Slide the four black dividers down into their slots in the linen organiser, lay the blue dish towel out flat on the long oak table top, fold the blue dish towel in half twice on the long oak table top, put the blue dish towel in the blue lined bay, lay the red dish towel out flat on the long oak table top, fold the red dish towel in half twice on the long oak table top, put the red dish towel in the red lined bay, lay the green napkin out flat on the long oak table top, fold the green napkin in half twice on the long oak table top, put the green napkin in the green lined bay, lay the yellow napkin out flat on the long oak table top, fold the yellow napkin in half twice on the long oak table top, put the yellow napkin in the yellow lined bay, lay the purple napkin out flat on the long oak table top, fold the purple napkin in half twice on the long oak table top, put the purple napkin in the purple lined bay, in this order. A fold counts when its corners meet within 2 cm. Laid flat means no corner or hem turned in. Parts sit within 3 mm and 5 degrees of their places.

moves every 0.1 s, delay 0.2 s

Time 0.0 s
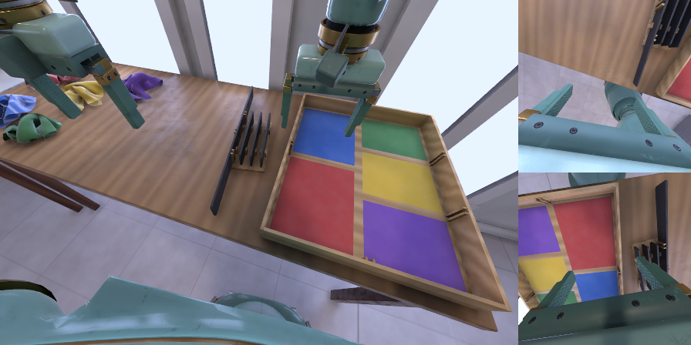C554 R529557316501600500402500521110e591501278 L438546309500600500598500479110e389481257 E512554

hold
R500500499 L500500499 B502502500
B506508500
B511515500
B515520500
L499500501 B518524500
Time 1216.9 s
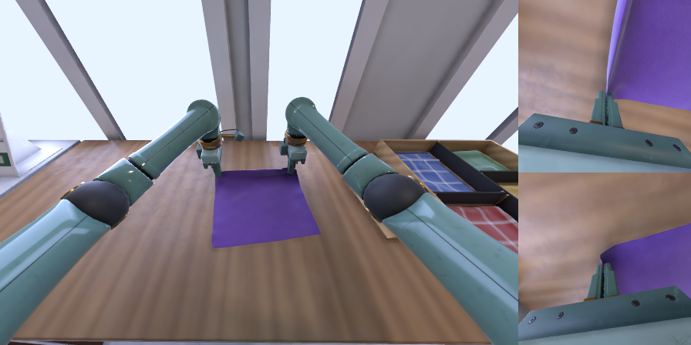C542 R530603365500600507506507400002e563561299 L467602361500600507508507401002e429563297 E500542

R501485491505499500500 L502486490505500501500
R502486489505500500500 L503486488506500501500
R502487487505500501500 L502487487506499500500
R501488486506499501500 L502488485505499500500
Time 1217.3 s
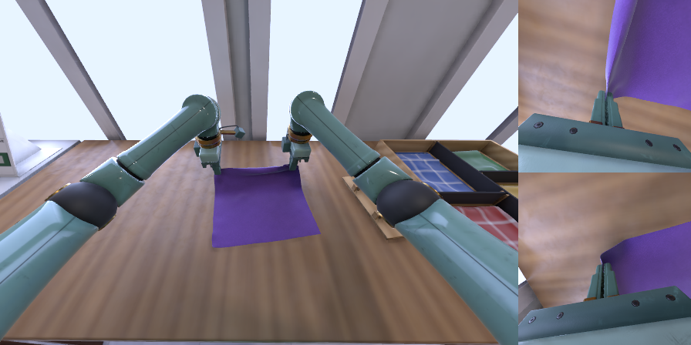C542 R530596362499599515507515401002e570564297 L468596357498599515508515401002e424563296 E500542

R501489486506499500500 L502489484505500500500
R502491484506500500500 L502490482506500501500
R503492482505500500500 L503491481506499501500
R504493483505499500500 L503492482505499500500
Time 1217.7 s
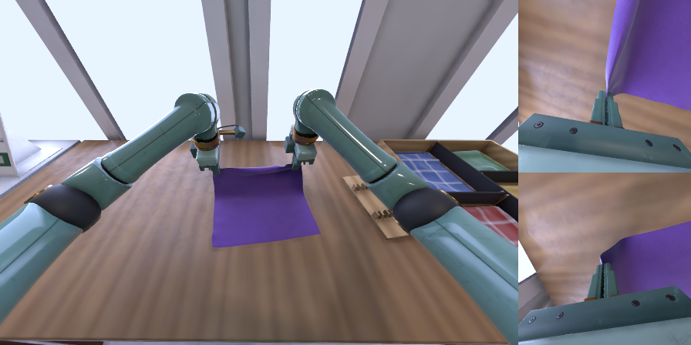C542 R531591356498597524507524403002e578566295 L469591351498597524508524403002e417562294 E500542

R503494484505499501500 L502494484505499500500
R502496488504499501500 L501496488504500501500
R501497493 L501497492502500501500
R500499497501500500500 L501498496501500500500
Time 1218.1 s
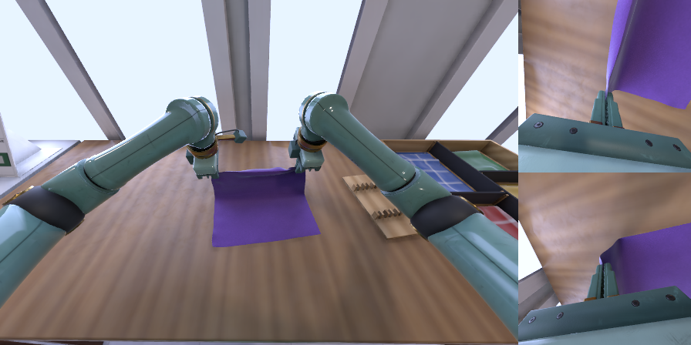C542 R532588349497595533508533406002e586568293 L470588343497594533509533406002e412561293 E500542

L500499499
hold
hold
R501500498 L500501497
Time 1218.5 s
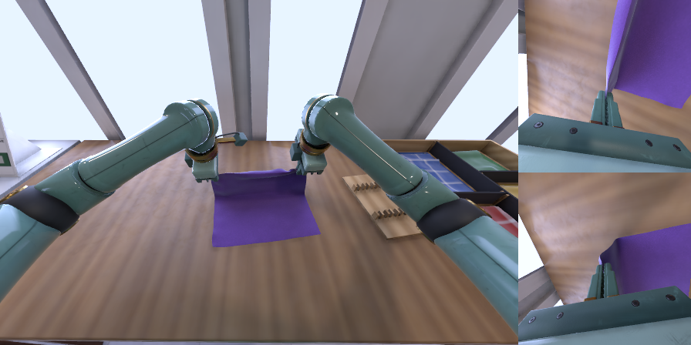C542 R532588347497594535508535407002e587568292 L470587341497594535509535407002e411561292 E500542

R501502495501500500500 L501502494501500500500
R503504490503500500500 L502504489503499500500e498507497
R504506486504499500500 L503506485504499501500
R504507483504499500500 L503508483504499501500
R504508482504499501500 L504508482504499500500
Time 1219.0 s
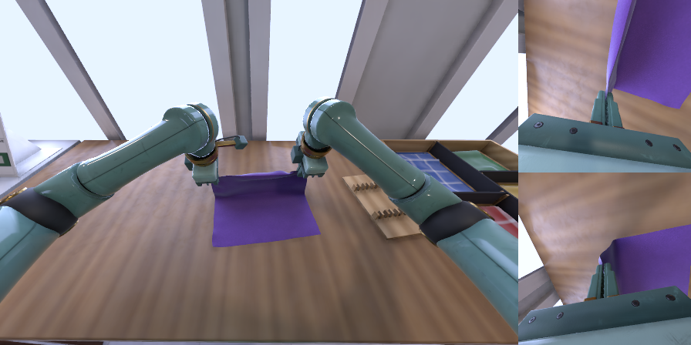C542 R533589345497593537508537407002e589570290 L471588339497593537510537408002e410562291 E500542

R504508483504499501500 L504508482504499500500
R503508484504500500500 L503508482504500501500
R502509485503500500500 L502508484503500501500
R502509485502499500500 L503508485502499500500
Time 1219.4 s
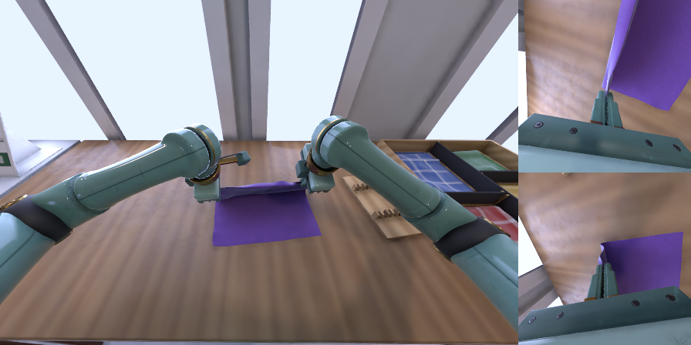C542 R535592338495590543509543410002e595574285 L472592331495590543511543410002e408564290 E500542

R502509487 L503508486502499500500
R502510488501500500500e504511490 L502509486
R502511488 L502510487
R502510489501499500500 L502511487
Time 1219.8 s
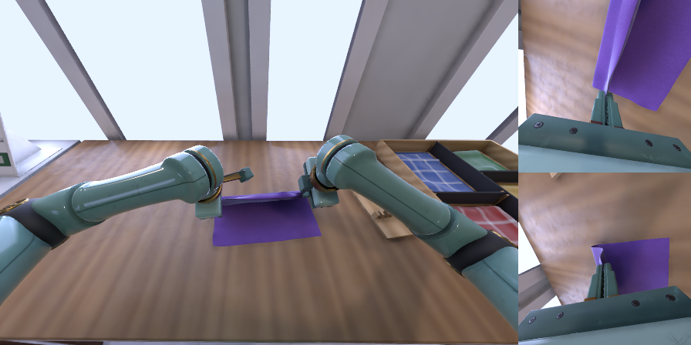C542 R536596332495589546510546412002e599578281 L473595325494588547511547412002e407566289 E500542

R502509489 L503510488501499500500
R502509489 L502509489e502508498
R501508490 L502508490e502508497
R501507491 L501507491
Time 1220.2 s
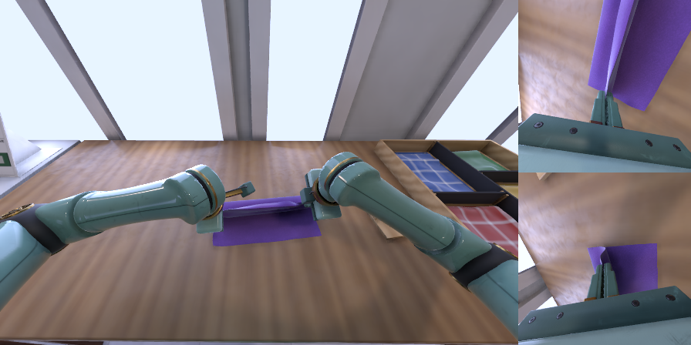C542 R537601327494588547511547412002e601582277 L474600319494588547512548413002e407568288 E500542

R501506492 L500506493
R501506493 L500506493
R501505495 L501504495
R501503496 L501502496
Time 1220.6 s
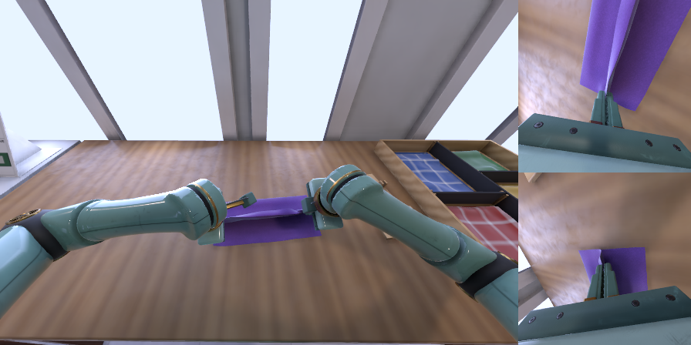C542 R537604324494588547511547412002e602584274 L475604316494588547512548413002e407571287 E500542

hold
L500500499
hold
hold
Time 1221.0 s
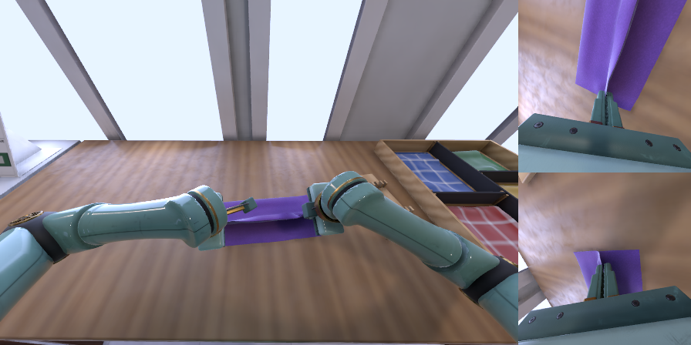C542 R537606322494588547511547412002e603585273 L475605314494588547512548413002e408572286 E500542

hold
R500500499 L500500500
R500501498 L501502499
R500503497 L502503499
R501503497 L502503499
R501502497501499500500 L501502498
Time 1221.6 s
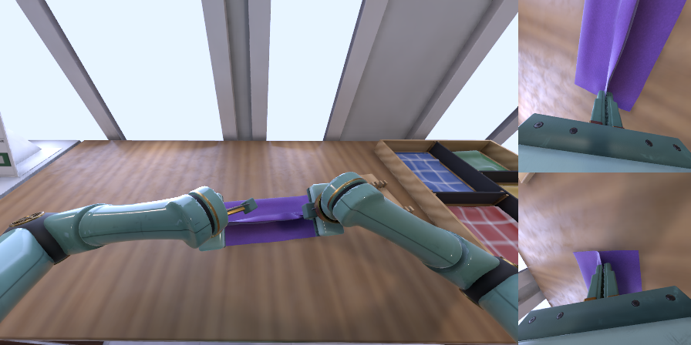C542 R537606321494588547511547412002e603585273 L475606314494588547512548413002e408572286 E500542

R500501498 L500502498
R500500499500500500500
hold
hold
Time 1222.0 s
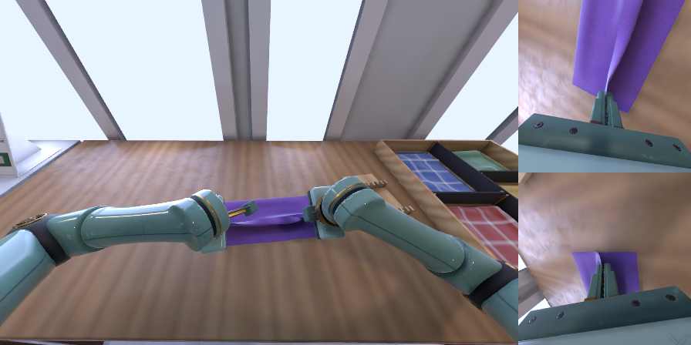C542 R538608321494588547511548413002e604586271 L476607314494588547512548413002e408573286 E500542

hold
R500500499500500500534 L500499500500499500534
hold
hold
R500499500
